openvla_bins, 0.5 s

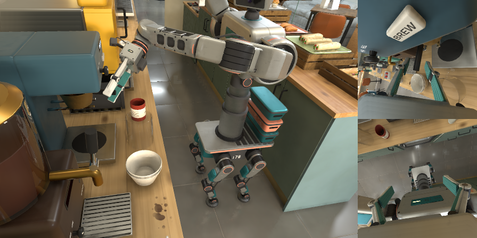R 81 -526 1052, -4 80 60, -19 -59 78, 144. L -229 -86 793, -44 87 -23, -4 24 97, 49. Camera 1582, 5 -80 -60

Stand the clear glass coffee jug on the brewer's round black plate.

128 128 128 128 128 128 255 187 122 150 189 119 155 141
